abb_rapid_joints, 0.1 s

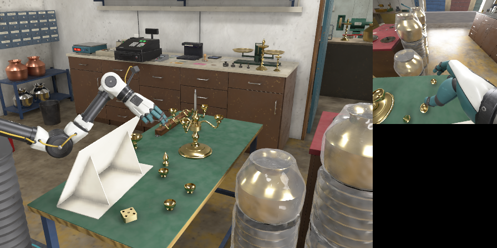R joints 61 11 82 -23 -94 78, 679 -414 299, 58 7 -81, 12 -99 0, 74, tips 15 2 124, 24 91 125, 6 91 125, -10 40 66, -21 39 59. Torso joints 238. Base. Camera 91 -1435 740, 54 76 -37, 81 -58 -1
MoveAbsJ [61.3,10.8,82.3,-22.7,-93.7,78.4], vmax, fine, tool0;
g_MoveTo 74.1;
Set_thumb [14.7,2.0,124.3];
Set_index [23.9,91.1,125.3];
Set_middle [5.9,91.2,125.3];
Set_ring [-9.9,40.2,66.2];
Set_little [-21.2,39.0,59.4];
Set_torso [238.3];
Set_base [0.0,0.0,0.0];

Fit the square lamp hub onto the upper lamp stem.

MoveAbsJ [61.4,10.6,82.0,-23.1,-93.6,78.4], vmax, fine, tool0;
g_MoveTo 74.2;
Set_index [23.9,91.2,125.2];
Set_middle [5.8,91.4,125.3];
Set_ring [-10.0,40.2,65.4];
Set_little [-20.9,39.0,59.5];
Set_base [-21.9,-27.8,-1.3];
